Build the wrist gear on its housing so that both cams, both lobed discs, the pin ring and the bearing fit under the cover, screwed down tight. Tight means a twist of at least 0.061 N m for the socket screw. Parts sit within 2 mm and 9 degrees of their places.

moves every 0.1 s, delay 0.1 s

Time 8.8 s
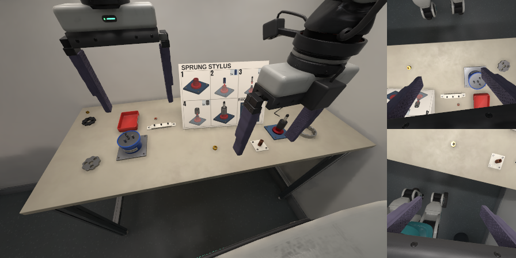C546 R542565295501600500596499528128e613490270 L470550313501600500404501471128e422485256 E484546

hold
B500500499
B500500495
B500500489
B500500483
B500500478
B500500473
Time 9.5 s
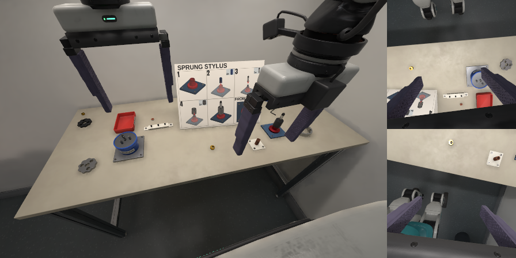C546 R542565295501600500596499528128e613490269 L470550313501600500404501471128e422485256 E484546

L501500500 B500500468
R501500500 B500500463
B500500458
B500500454
B500500449
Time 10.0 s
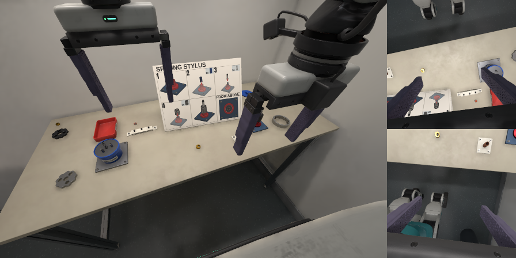C546 R543565295501600500596499528128e613490269 L470550313501600500404501471128e422485256 E484546

B500500445
B500500441
B500500437
B500500433
L501500500 B500500430
